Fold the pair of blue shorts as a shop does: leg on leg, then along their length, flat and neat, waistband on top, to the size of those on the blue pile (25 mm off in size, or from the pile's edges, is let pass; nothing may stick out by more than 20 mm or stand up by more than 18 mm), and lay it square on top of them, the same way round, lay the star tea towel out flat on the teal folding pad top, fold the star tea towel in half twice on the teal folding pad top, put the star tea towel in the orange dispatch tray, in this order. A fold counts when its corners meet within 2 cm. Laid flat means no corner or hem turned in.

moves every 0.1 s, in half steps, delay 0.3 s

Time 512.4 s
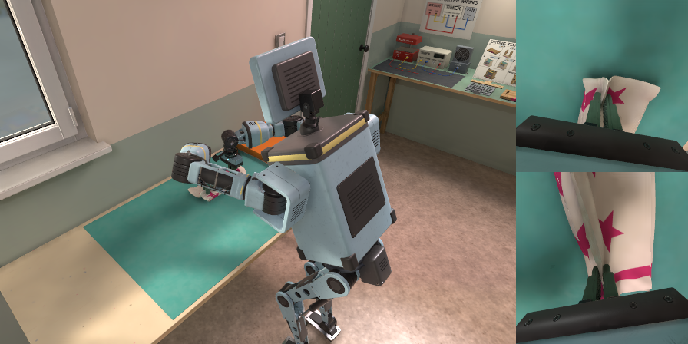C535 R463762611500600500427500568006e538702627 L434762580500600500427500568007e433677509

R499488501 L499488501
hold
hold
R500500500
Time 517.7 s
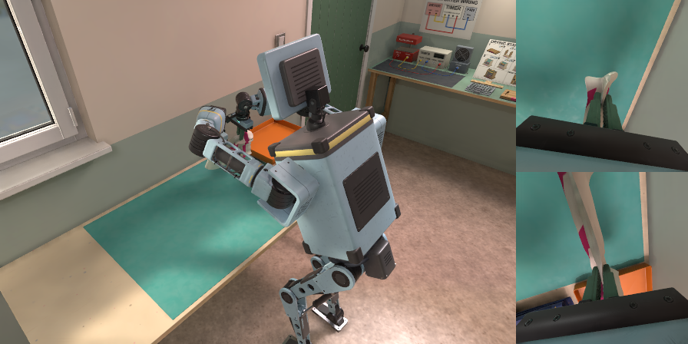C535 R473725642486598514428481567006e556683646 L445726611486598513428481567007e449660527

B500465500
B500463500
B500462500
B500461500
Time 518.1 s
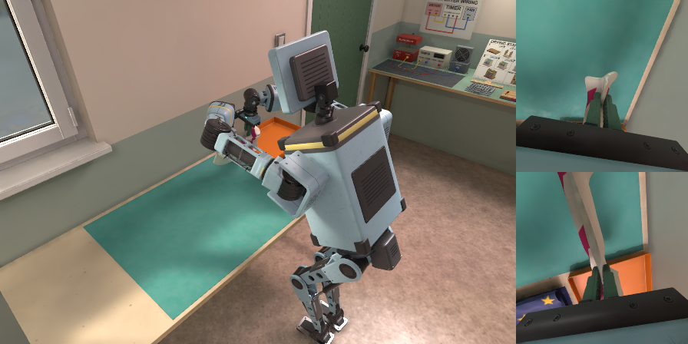C535 R483725653486598513428481567006e564683656 L454726622486598513428481567007e457660537

B500461499
B501462499
B501463500
B500464500
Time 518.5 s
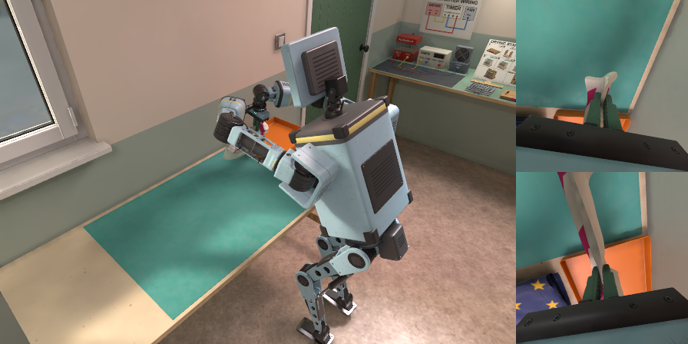C535 R494725665486598513428481567006e576683668 L466726634486598513428481567007e468660549

B500466500
B500468500
B500471500
B500474500
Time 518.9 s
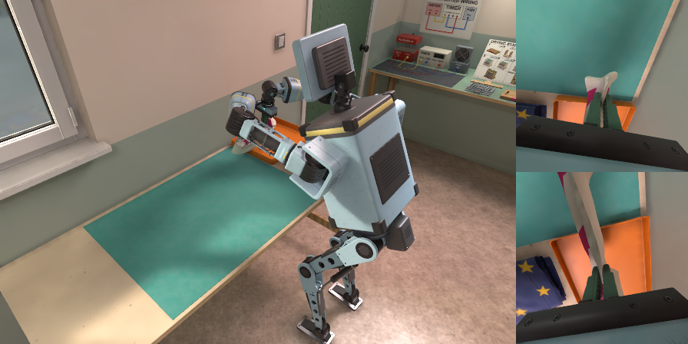C535 R505726677486598513429481567006e586683680 L476726646486598513428481567007e479660561

B500477500
B500480500
B500484500
B501488500
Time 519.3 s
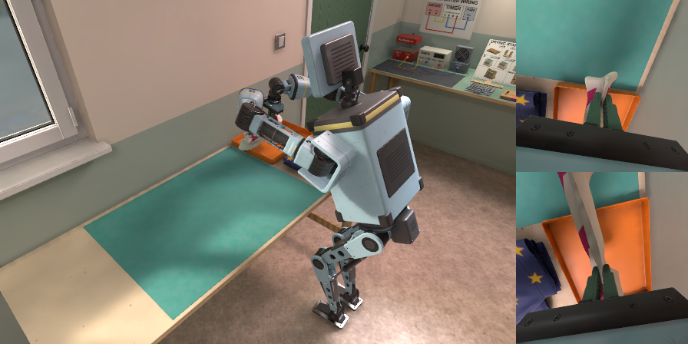C535 R513725686486598513429481567006e595683689 L485726655486598513428481567007e488660571

B501492500
hold
hold
hold
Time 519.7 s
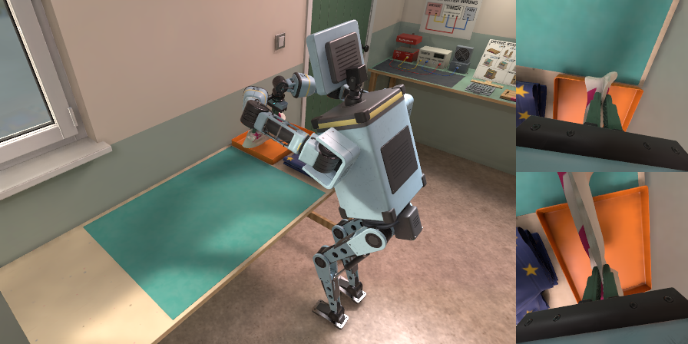C535 R517725691486598513429481567006e600683695 L489726660486598513428481567007e493660576

hold
hold
hold
L500500500
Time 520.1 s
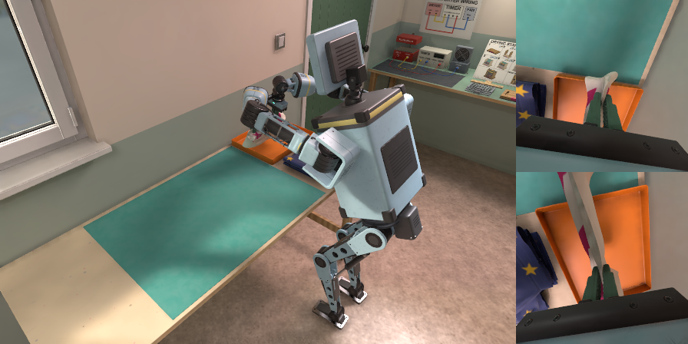C535 R517725691486598514428481567006e600683695 L489726660486598513428481567007e493660577

hold
hold
hold
hold
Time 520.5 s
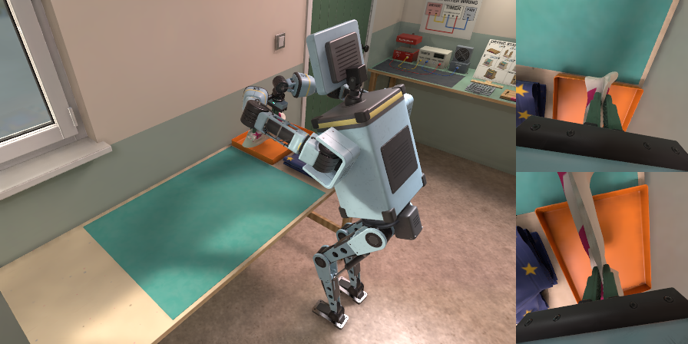C535 R517725691486598514429481567006e600683695 L489726660486598513428481567007e493660577

hold
hold
hold
hold
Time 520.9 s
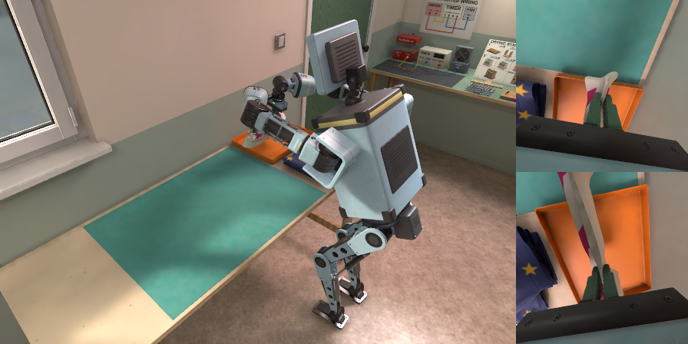C535 R517725691486598513429481567006e600683695 L489726660486598513428481567007e493660577

hold
R504500507503500503500 L504500507503500503500
R509500517504500504500 L509500517506500503500
R516500532507500507500 L516502532510500507500
R517502545511500511500 L520502545513502510500
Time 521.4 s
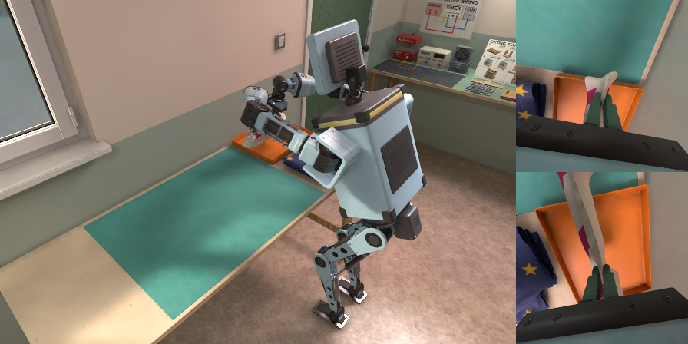C535 R517725691486598513429481567006e600683695 L489726660486598513428481567007e493660577

R519502549513500513500 L523502551514502511500
R517502548511500514500 L522502549516502510500
R516504547511500514500 L519504547517502511500e520496522
R515506545514500514500 L516506544517502511500
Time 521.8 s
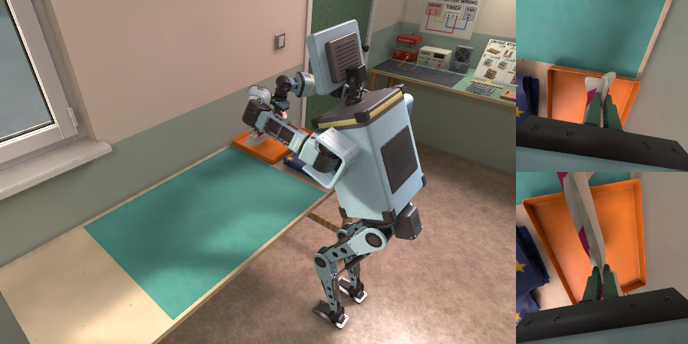C535 R520726697481596519430473566006e606684699 L492726666482596519430474566007e495660580

R517508545514500514500 L513508544517502511500
R516506544513500513500 L510508544516500513500
R513508535510500510500 L510508535513500510500
R510506524507500507500 L509504523509502506500
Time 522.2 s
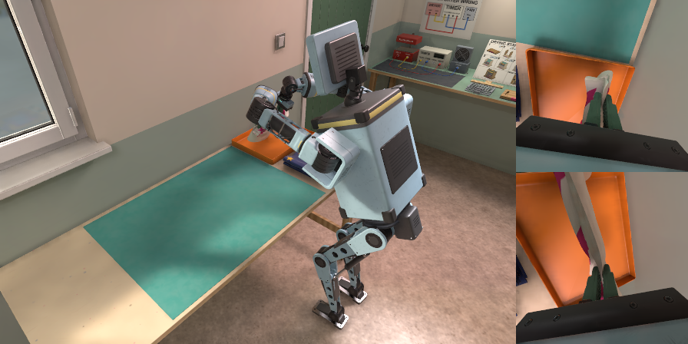C535 R523727707471592528433460563006e615686703 L496727677475592530433461563007e499661585

R506504511504500504500 L503502508
L499500501501500501500
hold
hold
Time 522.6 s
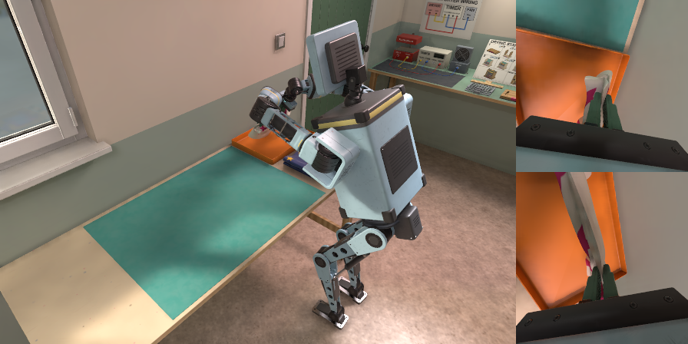C535 R526728715464587534437451560006e622688705 L498729684469587539437451560007e502662589

hold
hold
R501498501
hold
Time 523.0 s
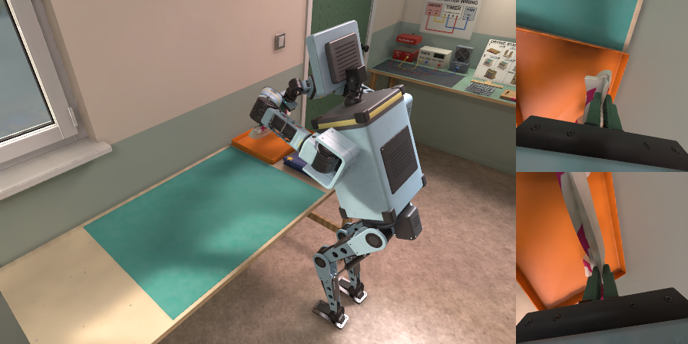C535 R526728715464586535437450559006e623688705 L498729684469586539437450559007e503662589

L500500500
R500500503
hold
hold
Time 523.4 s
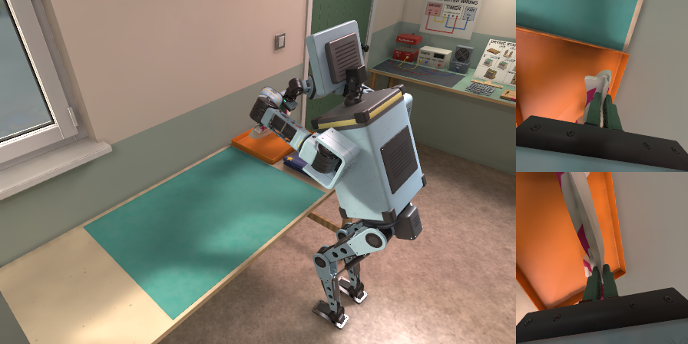C535 R527728715464587535437450559006e623688705 L498729684469586539437450559007e503662589

hold
hold
hold
hold
